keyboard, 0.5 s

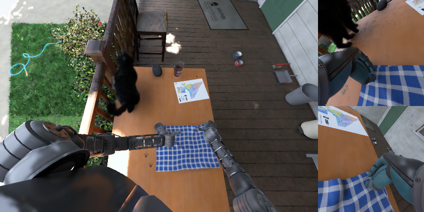R 372 910 173, 0 100 0, 61 0 79, 12, tips 16 33 124, 21 60 125, 3 60 125, -13 61 122. L 15 910 157, 0 100 0, 55 0 -83, 10, tips 14 -34 124, 21 -58 124, 4 -59 125, -13 -59 122. Base. Camera 925, 0 93 36, 100 0 0

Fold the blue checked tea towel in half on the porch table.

R> d4 r1 w2 e1 z4 thumb -1 0 0 index 0 1 1 middle 1 0 0 L> a7 w1 x10 thumb 1 -4 -1 index 0 6 -1 middle 0 3 -1 ring 0 2 0
